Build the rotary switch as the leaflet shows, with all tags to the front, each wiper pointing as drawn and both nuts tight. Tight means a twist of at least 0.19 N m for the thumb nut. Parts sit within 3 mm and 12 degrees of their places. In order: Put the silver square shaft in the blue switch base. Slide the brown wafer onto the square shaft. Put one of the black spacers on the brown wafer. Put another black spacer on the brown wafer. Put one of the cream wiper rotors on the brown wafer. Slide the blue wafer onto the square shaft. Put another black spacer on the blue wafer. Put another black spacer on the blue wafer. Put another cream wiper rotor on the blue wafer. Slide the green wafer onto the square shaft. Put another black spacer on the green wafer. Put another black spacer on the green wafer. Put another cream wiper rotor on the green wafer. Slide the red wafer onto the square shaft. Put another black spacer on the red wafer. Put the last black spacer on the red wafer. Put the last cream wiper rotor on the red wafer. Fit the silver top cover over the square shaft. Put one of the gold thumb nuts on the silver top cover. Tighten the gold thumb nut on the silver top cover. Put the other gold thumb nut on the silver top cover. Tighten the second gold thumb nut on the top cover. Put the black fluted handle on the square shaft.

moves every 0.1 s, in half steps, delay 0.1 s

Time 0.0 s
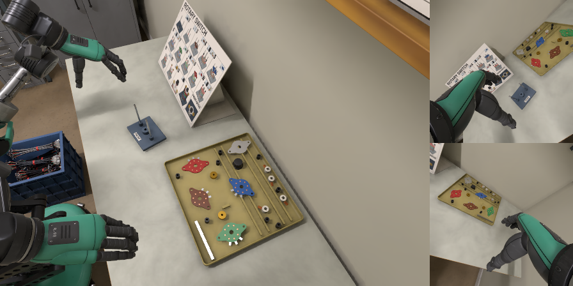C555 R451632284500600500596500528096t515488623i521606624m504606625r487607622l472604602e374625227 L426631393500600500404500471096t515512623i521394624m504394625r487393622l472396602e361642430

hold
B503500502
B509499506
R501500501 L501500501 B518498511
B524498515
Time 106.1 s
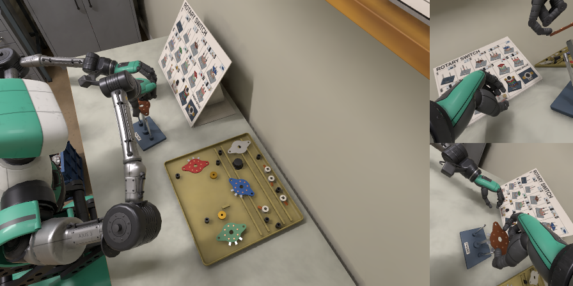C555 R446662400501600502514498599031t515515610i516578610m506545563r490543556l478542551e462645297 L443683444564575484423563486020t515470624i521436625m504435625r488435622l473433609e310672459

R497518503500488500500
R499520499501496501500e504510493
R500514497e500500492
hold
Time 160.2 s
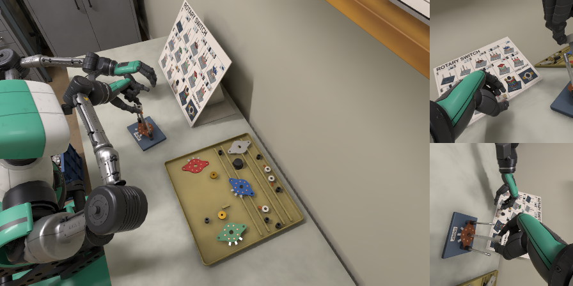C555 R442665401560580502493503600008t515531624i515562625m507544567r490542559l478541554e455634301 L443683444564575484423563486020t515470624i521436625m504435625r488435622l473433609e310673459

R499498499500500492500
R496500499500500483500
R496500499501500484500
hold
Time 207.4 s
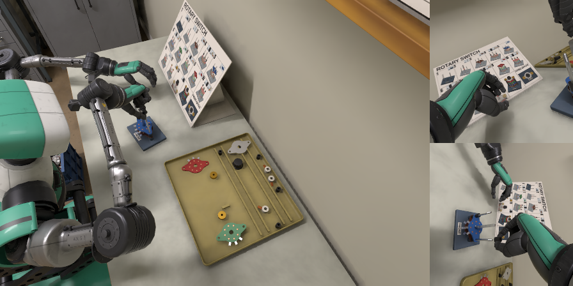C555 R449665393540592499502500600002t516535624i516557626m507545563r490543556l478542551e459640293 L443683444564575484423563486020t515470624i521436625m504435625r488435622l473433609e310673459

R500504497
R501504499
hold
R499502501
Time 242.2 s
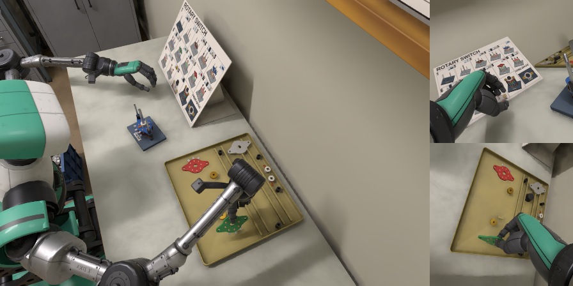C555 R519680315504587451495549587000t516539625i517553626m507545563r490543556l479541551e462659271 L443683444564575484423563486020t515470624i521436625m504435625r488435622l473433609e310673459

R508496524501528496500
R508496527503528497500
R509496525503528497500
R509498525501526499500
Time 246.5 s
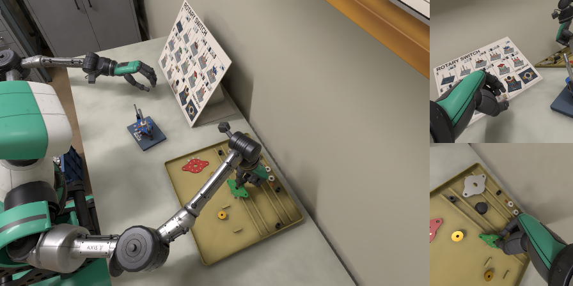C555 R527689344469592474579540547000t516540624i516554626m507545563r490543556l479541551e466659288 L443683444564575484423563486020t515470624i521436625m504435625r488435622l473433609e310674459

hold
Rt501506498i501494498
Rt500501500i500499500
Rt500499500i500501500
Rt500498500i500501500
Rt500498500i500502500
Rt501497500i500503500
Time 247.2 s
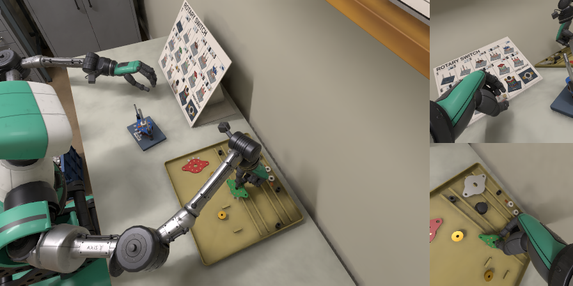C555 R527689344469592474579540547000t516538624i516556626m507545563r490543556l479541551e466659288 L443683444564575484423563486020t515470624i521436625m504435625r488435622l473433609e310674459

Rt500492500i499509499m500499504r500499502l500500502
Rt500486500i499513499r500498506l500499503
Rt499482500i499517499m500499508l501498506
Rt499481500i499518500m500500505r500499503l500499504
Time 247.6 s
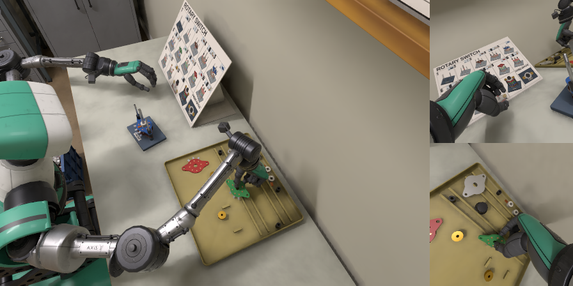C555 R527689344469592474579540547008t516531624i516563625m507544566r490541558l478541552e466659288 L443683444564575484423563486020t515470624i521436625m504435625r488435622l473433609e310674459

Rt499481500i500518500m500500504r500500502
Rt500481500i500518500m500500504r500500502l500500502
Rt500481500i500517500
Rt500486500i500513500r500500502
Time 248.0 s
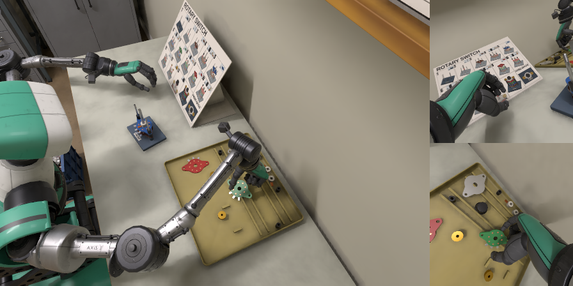C555 R527689344469592474579540547042t515508625i515586625m507544571r490540563l478540557e466659288 L443683444564575484423563486020t515470624i521436625m504435625r488435622l473433609e310674459

Rr500500502l500500502
Rt500498500i500503500r500500502
hold
hold
Rl500499500
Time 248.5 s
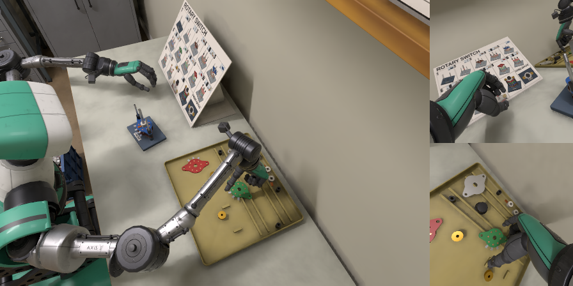C555 R527689344469592474579540547063t515494625i515600626m507544574r490540566l478540559e466659288 L443683444564575484423563486020t515470624i521436625m504435625r488435622l473433609e310674459

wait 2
R499500499501504499500t500504500i500495500
R499500499503508494500t500510500i500489500
R497498497504514490500t500511500i500489500
R497498497507518487500t500501500i500499500
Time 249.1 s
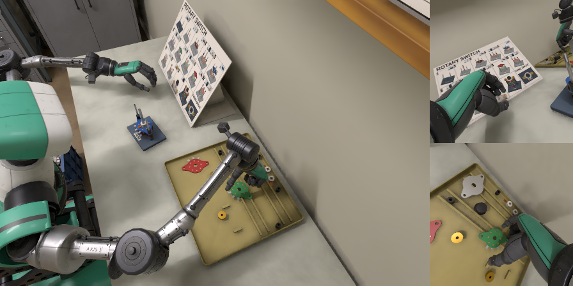C555 R527689344471593477582537544052t515501625i515591626m507544574r490540566l478539559e466659286 L443683444564575484423563486020t515470624i521436625m504435625r488435622l473433609e310674459

R497498497507522484500t500506500i500494500m500500498r500500498l501501498
R496500496508524483500t500502500i500498500m500500501r500500501l501500500
R494500497508524483500t500503500i500498500m499500500r499500500
R496500499508524483500t500498500i500501500m500500501r500500501l500500501e489498465
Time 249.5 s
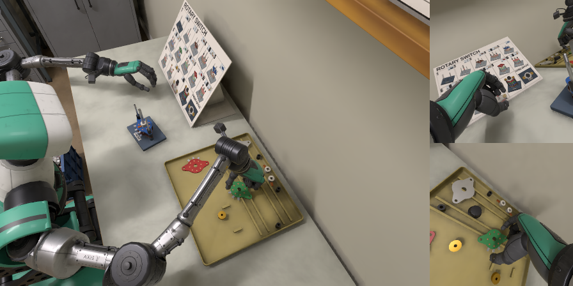C555 R526689344479597486591525532044t515506625i515586626m507544573r490540565l479539559e465660279 L443683444564575484423563486020t515470624i521436625m504435625r488435622l473433609e310674459

R497500497509524481500t500499500i500499500
R497502497509526481500t500504500i500494500m500500499r500500499l500500499
R497502497507526481500t500510500i501490500m500500497r500500497l500500497
R496504496507524481500t500511500i501490500l501500497
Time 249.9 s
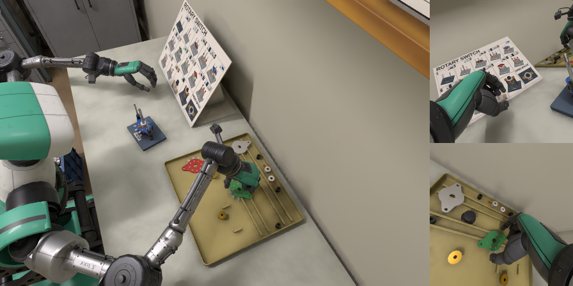C555 R526690344490599495598511516042t515507625i515584626m506544573r490540565l479539559e463661273 L443683444564575484423563486020t515470624i521436625m504435625r488435622l473433609e310675459

R496506499507520484500t500497500i500504500m500500502r500500501l500500501
R499508499505516489500t500493499i500509499m500500503l500500502
R500512500503510494500
R501514499r500500501l500500501
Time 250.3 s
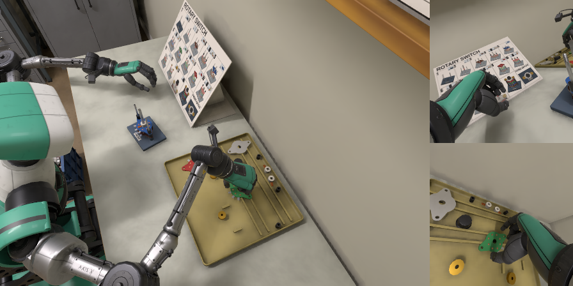C555 R526691344500600500600500503042t515508625i515585625m506544574r490540565l479539559e462662270 L443683444564575484423563486020t515470624i521436625m504435625r488435622l473433609e310675459

R500512500
R500508500
R499504499
R500502497
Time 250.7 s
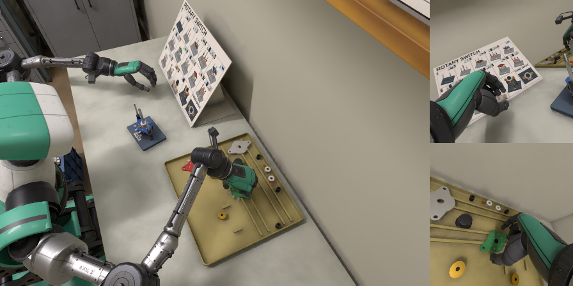C555 R526694344500600500600500502045t515506624i515587625m506544574r490540566l479539559e462663269 L443683444564575484423563486020t515470624i521436625m504435625r488435622l473433609e310675459

hold
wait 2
R499502501
R499508501
R499512501
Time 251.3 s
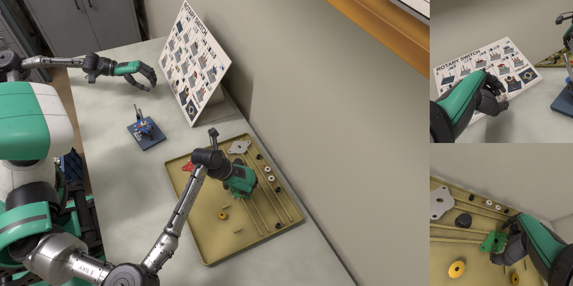C555 R526694344500600500600500502045t515506624i515587625m506544574r490540566l479539559e462663269 L443683444564575484423563486020t515470624i521436625m504435625r488435622l473433609e310675459

R500512500
R499510501
R499508501
R500506500
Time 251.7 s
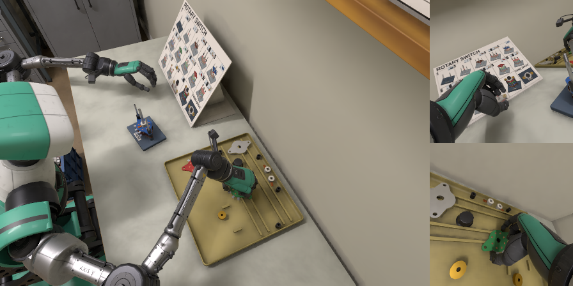C555 R526697344500600500600500502045t515506624i515587625m506544574r490540566l479539559e462664269 L443683444564575484423563486020t515470624i521436625m504435625r488435622l473433609e310675459

hold
R499502499
hold
hold
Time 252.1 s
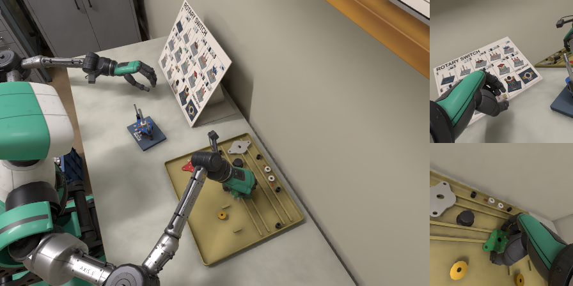C555 R526698344500600500600500502045t515506624i515587625m506544574r490540566l479539559e462664268 L443683444564575484423563486020t515470624i521436625m504435625r488435622l473433609e310675459

R500500500t500502500i500498500
Rt500507500i500493500
hold
Ri500494500
Rt500504500i500495500
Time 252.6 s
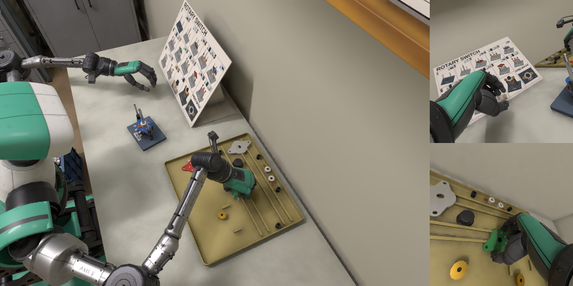C555 R526698344500600500600500502035t515512624i515581625m506544574r490540566l479539559e462664268 L443683444564575484423563486020t515470624i521436625m504435625r488435622l473433609e310675459

Rt500499500i500500501
Rt500503500i500496500
Rt500508500i500492500m500500497r500500498l500501498
Rt501511499i501488498r500500497l501500497
Rt501511499i501489499m500500497
Rt501512499i501487499m500500497r500500497l501501498
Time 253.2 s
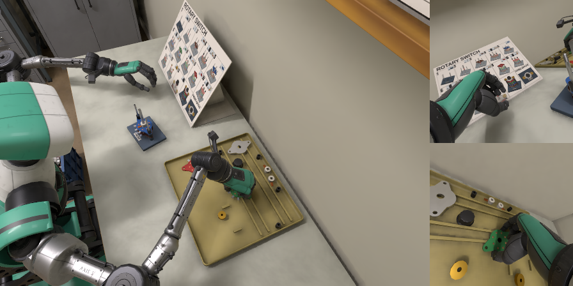C555 R526698344500600500600500502033t515513624i515578625m506544572r490540564l479539557e462664268 L443683444564575484423563486020t515470624i521436625m504435625r488435622l473433609e310675459

Rm500500497r500500497l501500498
Rm500500497l500500498
Ri501488498m500500497r500500497l500500498
R500496500
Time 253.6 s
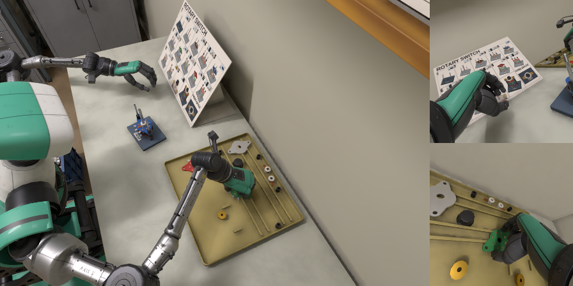C555 R526698344500600500600500502033t515513624i515578626m506544568r490540561l479539555e462664268 L443683444564575484423563486020t515470624i521436625m504435625r488435622l473433609e310675459

R499494501m500500497r500501497l500501498
R499488501
R499484499t500513499m500500497r500501498l500501498
R500476497
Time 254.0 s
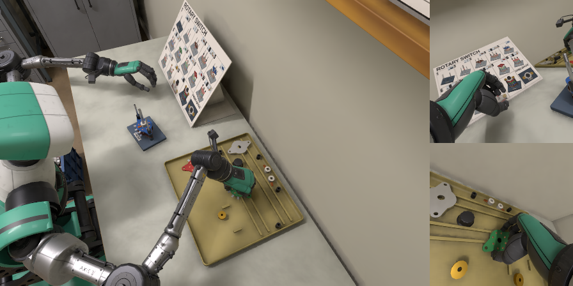C555 R526696344500600500600500502033t515513624i515578625m506544565r490541558l479540553e462664269 L443683444564575484423563486020t515470624i521436625m504435625r488435622l473433609e310675459

R501472499
R501476499m500501499r499501499l500501499
hold
hold
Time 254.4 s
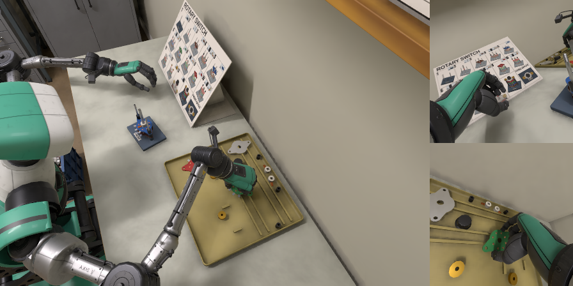C555 R526692344500600500600500502033t515513625i515578625m506545563r490542556l478542551e462663269 L443683444564575484424563486020t515470624i521436625m504435625r488435622l473433609e310675459

Rr500502499
hold
R494494503
R489484509
R478472517500502500500e499480510
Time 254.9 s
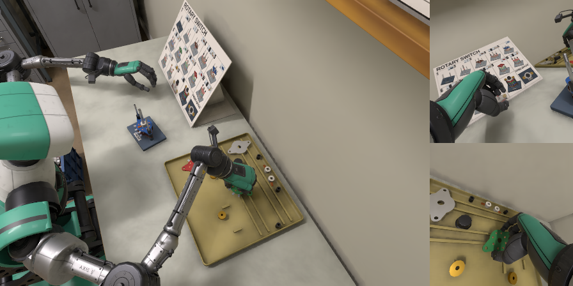C555 R526691344500600500600500502033t515513625i515578625m506545563r490543556l478542551e462663270 L443683444564575484423563486020t515470624i521436625m504435625r488435622l473433609e310675459

R468460522500504500500
R457450531500506500500
R450450535
R446450539500506500500
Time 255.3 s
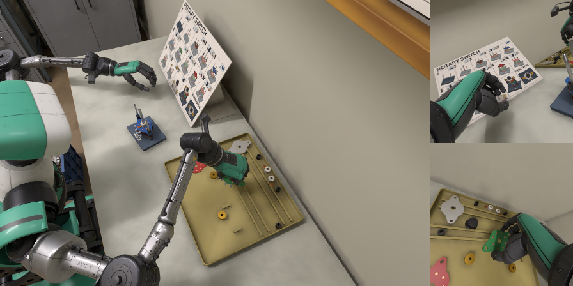C555 R518683350500600500600500499033t515513625i515578625m506545563r490543556l478542551e462658273 L443683444564575484424563486020t515470624i521436625m504435625r488435622l473433609e310674459

R442452541500506500500
R439458541500506500500
R437462540499506501500e498468537
R436466541499508501500e495466537
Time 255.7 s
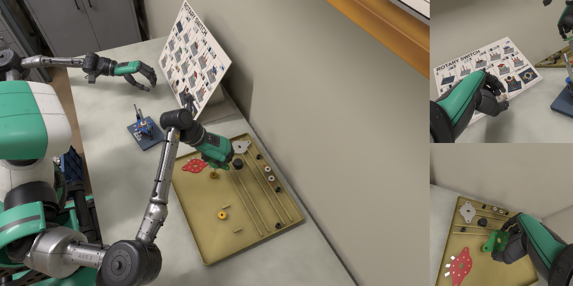C555 R506674358500600500600500495033t515513625i515578625m506545563r490543556l478542551e463653279 L443683444564575484424563486020t515470624i521436625m504435625r488435622l473433609e310674459

R433466544500508500500e490456540
R430472547500508500500e488458541
R432474548500506500500e485458544
R430478547499506501500e481454546
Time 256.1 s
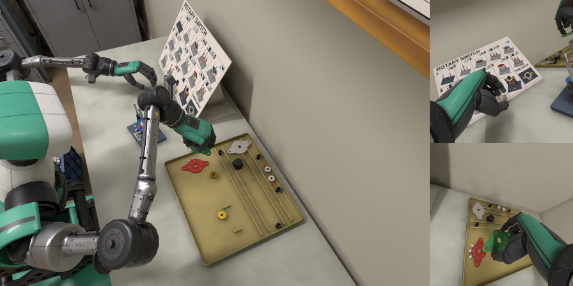C555 R493667367501600500599499489033t515513625i515578625m506545563r490543556l478542551e461645287 L443683444564575484424563486020t515470624i521436625m504435625r488435622l473433609e310674459

R430478547499508501500e478458549
R430476550501508501500e480466553
R430486550501506501500e484478557
R430488550500506500500e476470554
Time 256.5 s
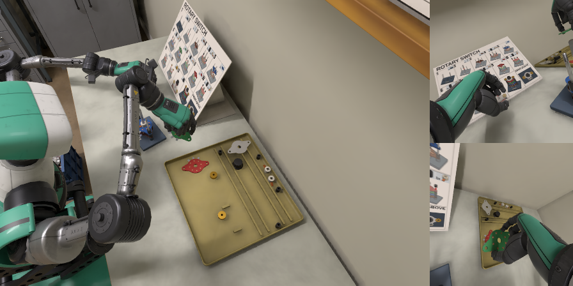C555 R476663379500600500599500483033t515513625i515578625m506545563r490543556l478542551e456636300 L443683445564575484423563486020t515470624i521436625m504435625r488435622l473433609e310674459

R429492548500506500500e469464553
R430496547500506500500e469470553
R433494547500506500500e470480554
R430496547501506501500e470486557
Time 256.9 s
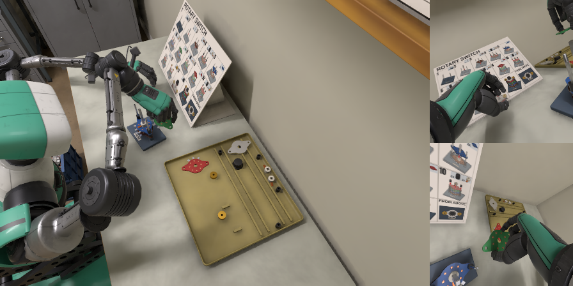C555 R464662388500600500598499479033t515513625i515578625m506545563r490543556l478542551e451631309 L443683444564575484424563486020t515470624i521436625m504435625r488435622l473433609e310674459

R429496548501506501500
R432496545500504500500
R441498538e466488547
R455500529500502500500t502512499e468486533
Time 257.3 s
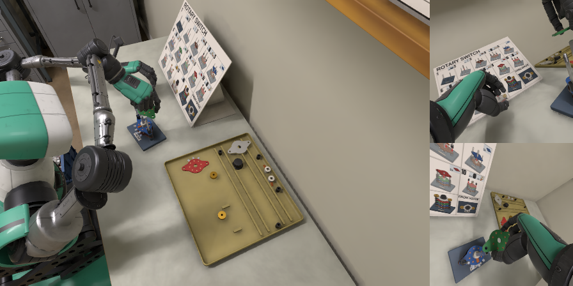C555 R449661397500600500597500476033t515513625i515578625m506545563r490543556l478542551e445628321 L443683444564575484424563486020t515470624i521436625m504435625r488435622l473433609e310674459

R469502521
R482506510
R494510503
R500512500
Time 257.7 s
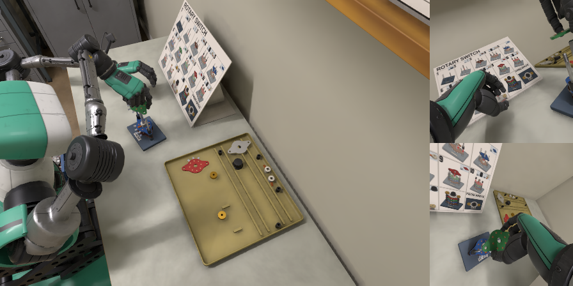C555 R444662401500600500597500475033t516513625i515578625m506545563r490543556l478542551e440627326 L443683444564575484423563486020t515470624i521436625m504435625r488435622l473433609e310674459

R501512501
R500508500
R500506500t500513498
hold
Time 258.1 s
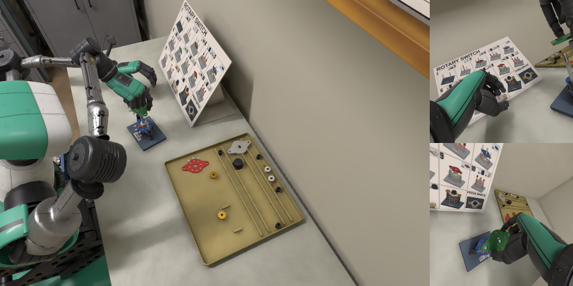C555 R444665401500600500597500475033t516513625i515578625m506545563r490543556l478542551e441628326 L443683444564575484423563486020t515470624i521436625m504435625r488435622l473433609e310674459

R499502499
hold
hold
hold
R500500500500500503500
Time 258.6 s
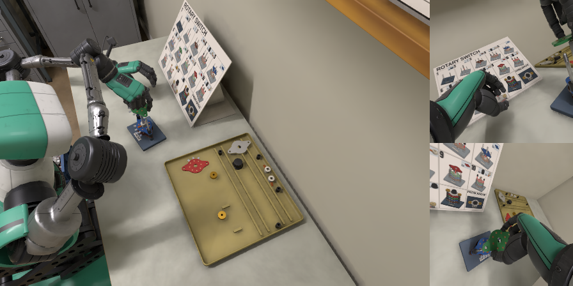C555 R444665401500600500597500475033t515513624i515578625m506545563r490543556l478542551e441628326 L443683444564575484424563486020t515470624i521436625m504435625r488435622l473433609e310674459

R499502499499500504500
R498504496
R497506497
R497506497
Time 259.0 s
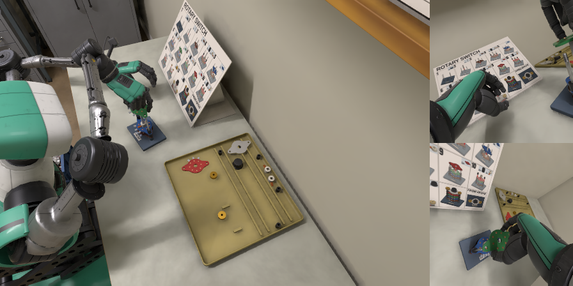C555 R443666401498600499597501475033t515513624i515578625m506545563r490543556l478542551e442628326 L443683444564575484423563486020t515470624i521436625m504435625r488435622l473433609e310674459

R499504499
R500504500
R500506500
R500508497
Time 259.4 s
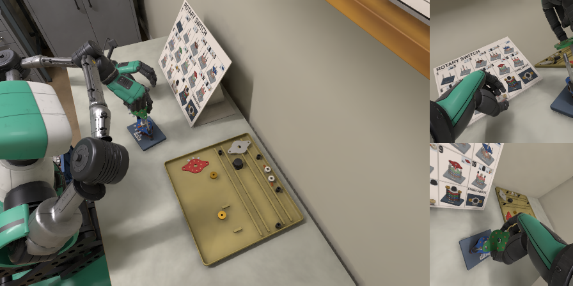C555 R443667401498600499597501475033t515513624i515578625m506545563r490543556l478542551e442629326 L443683444564575484423563486020t515470624i521436625m504435625r488435622l473433609e310674459

R500508497
R500506497
hold
R500500500
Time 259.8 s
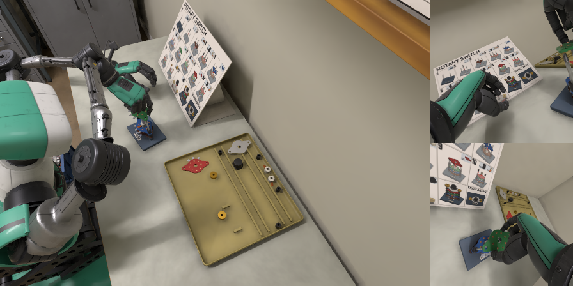C555 R443669400498600499597501475033t515513624i515578625m506545563r490543556l478542551e443629326 L443683444564575484423563486020t515470624i521436625m504435625r488435622l473433609e310674459

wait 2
R499500499
R499500501
R500500503
R502500504499500501500
hold
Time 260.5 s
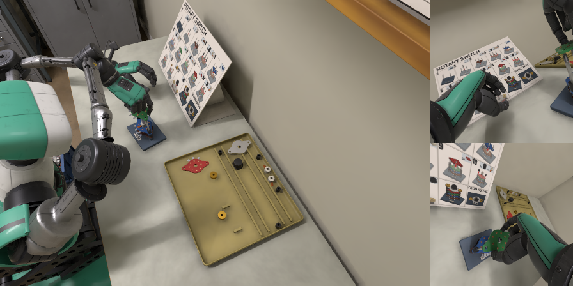C555 R443669401498600499597502475033t515513624i515578625m506545563r490543556l478542551e443629326 L443683444564575484424563486020t515470624i521436625m504435625r488435622l473433609e310674459

R500502500
hold
R499502499
R499502499
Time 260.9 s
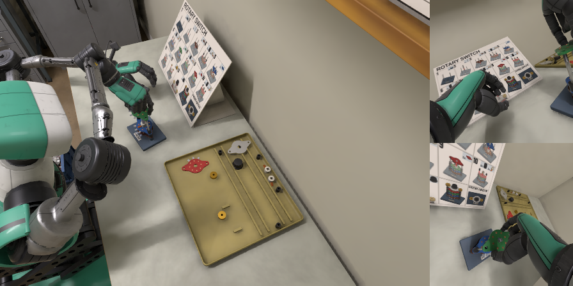C555 R444669401498600499597502475033t515513624i515578625m506545563r490543556l478542551e443630327 L443683444564575484423563486020t515470624i521436625m504435625r488435622l473433609e310674459

R500504500
R500504500t499512499
R500504500
R499502499
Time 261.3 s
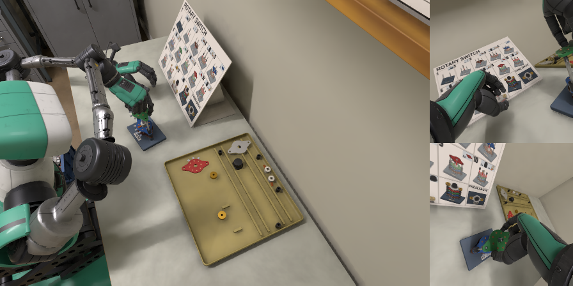C555 R443670401498600499597502475033t514513624i515578625m506545563r490543556l478542551e443630327 L443683444564575484423563486020t515470624i521436625m504435625r488435622l473433609e310674459

R499504499
R499504499
R499506499
R497508500
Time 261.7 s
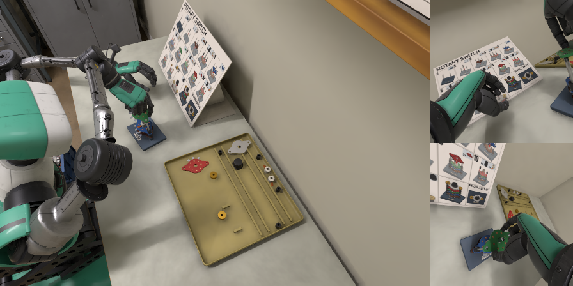C555 R443671401498600499597502475033t514513624i515578625m506545563r490543556l478542551e443630327 L443683444564575484423563486020t515470624i521436625m504435625r488435622l473433609e310674459

R499510501
R500510500e500498497
R500508500
hold
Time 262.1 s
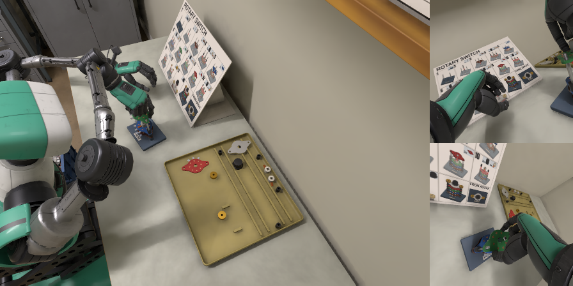C555 R443673401498600499597502475033t514513624i515578625m506545563r490543556l478542551e444631327 L443683444564575484423563486020t515470624i521436625m504435625r488435622l473433609e310674459

Rt501512499
hold
Rt502512499i501489499
Rt501506500i501495500
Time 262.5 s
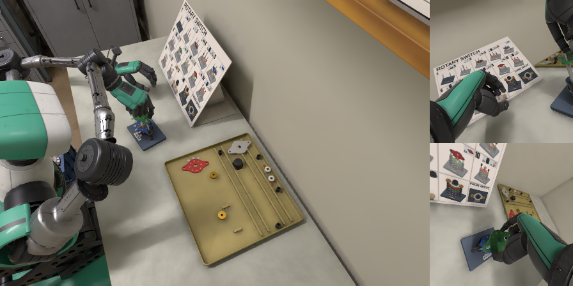C555 R443674401498600499597502475033t514513624i515578625m506545563r490543556l478542551e444630327 L443683444564575484423563486020t515470624i521436625m504435625r488435622l473433609e310674459

Rt499500500i500501500
Rt500499500
Rt500498500i500501500
Rt500498500i500501500
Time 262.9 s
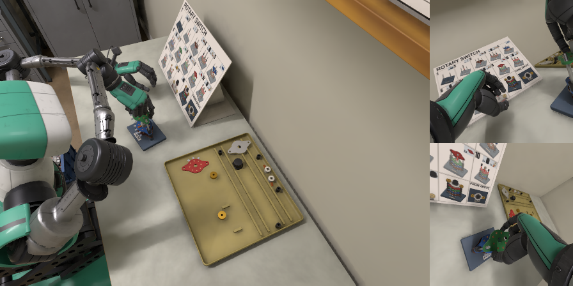C555 R443674401498600499597502475036t514512624i515580625m506545563r490543556l478542551e444630327 L443683444564575484423563486020t515470624i521436625m504435625r488435622l473433609e310674459

Rt500496500i500503500
Rt500496500i500505500m500499505r500499502l500499501
Rt501497500i500504500m500499506r500498506l501498505
Rt501499500m500500506r500498504l500498504
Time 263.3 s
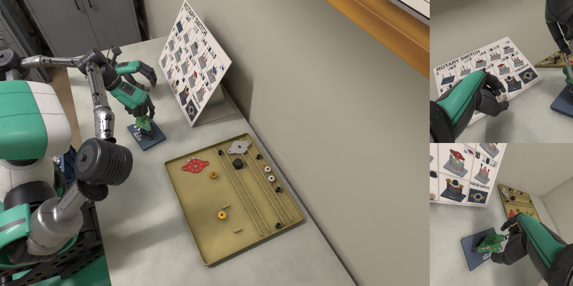C555 R443674401498600499597502475041t514508625i515585626m506544567r490542558l478541552e444630327 L443683444564575484424563486020t515470624i521436625m504435625r488435622l473433609e310674459

Rm500500506r500498506l501498506
R500496497m500500505r500499505
R501488499m500499504r500499505l501500504
R501476499m500500502r500500502l500500502
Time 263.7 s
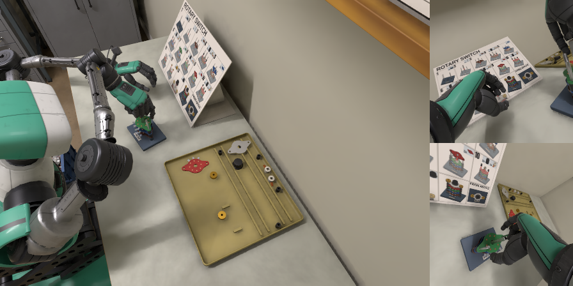C555 R443673401498600499597502475042t515508624i515585625m506544573r490540564l479539558e444630327 L443683444564575484423563486020t515470624i521436625m504435625r488435622l473433609e310674459

R500464500r500500501
R500456500
R500452500
R500464500
